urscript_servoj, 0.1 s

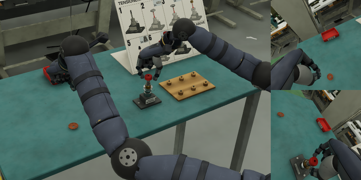R joints 80 4 -47 59 46 -83 15, 701 -2 113, 0 0 -100, 91 42 0, 17, tips 12 24 124, 19 68 126, 7 44 67, -9 41 61, -22 41 54. L joints 89 31 -49 52 61 -82 16, 736 290 183, 1 -17 -98, -100 0 -1, 0, tips 15 -40 124, 17 -51 125, 7 -44 68, -10 -41 61, -22 -40 55. Torso joints 551. Base. Camera -95 804 852, 60 -56 -58, -67 -74 3
servoj([1.4008, 0.0714, -0.8226, 1.0361, 0.8020, -1.4569, 0.2704]) # right
rq_move(210) # right
set_thumb([0.012, 0.024, 0.124]) # right
set_index([0.019, 0.068, 0.126]) # right
set_middle([0.007, 0.044, 0.067]) # right
set_ring([-0.009, 0.041, 0.061]) # right
set_little([-0.022, 0.041, 0.054]) # right
servoj([1.5608, 0.5393, -0.8494, 0.9055, 1.0704, -1.4348, 0.2850]) # left
rq_move(255) # left
set_thumb([0.015, -0.040, 0.124]) # left
set_index([0.017, -0.051, 0.125]) # left
set_middle([0.007, -0.044, 0.068]) # left
set_ring([-0.010, -0.041, 0.061]) # left
set_little([-0.022, -0.040, 0.055]) # left
set_torso([0.551])
set_base([0.000, 0.000, 0.0000])

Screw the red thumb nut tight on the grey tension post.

rq_move(235) # right
set_thumb([-0.001, 0.032, 0.124]) # right
set_index([0.032, 0.062, 0.126]) # right
set_middle([0.007, 0.044, 0.068]) # right
set_ring([-0.009, 0.041, 0.062]) # right
set_little([-0.021, 0.041, 0.055]) # right
rq_move(254) # left
set_thumb([0.016, -0.044, 0.123]) # left
set_index([0.018, -0.047, 0.124]) # left
set_ring([-0.010, -0.041, 0.062]) # left
set_little([-0.021, -0.040, 0.055]) # left
set_base([0.000, 0.000, 0.0001])
